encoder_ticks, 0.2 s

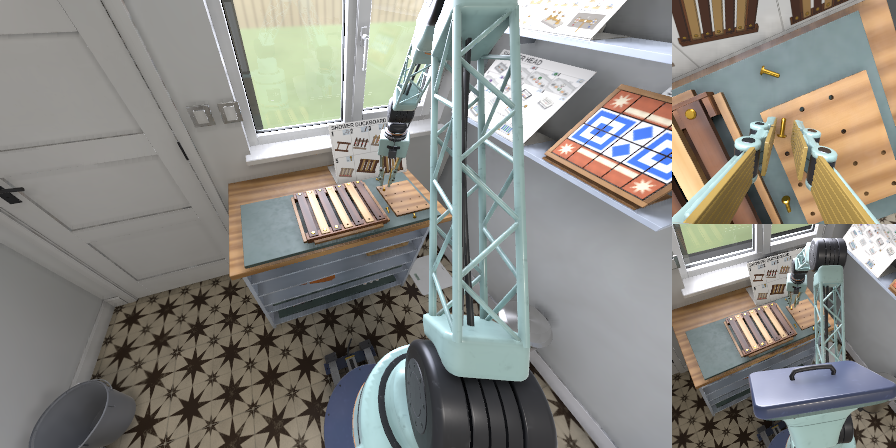R joints 22 48 92 -1 36 9, 832 -332 83, 6 -3 -100, -50 -86 0, 24. Torso joints 160. Camera 55 185 749, 64 -21 -74, -32 -95 0
2301,2590,3100,2037,2460,2147,24,160

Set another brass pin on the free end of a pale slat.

2294,2559,3183,2002,2341,2184,24,160
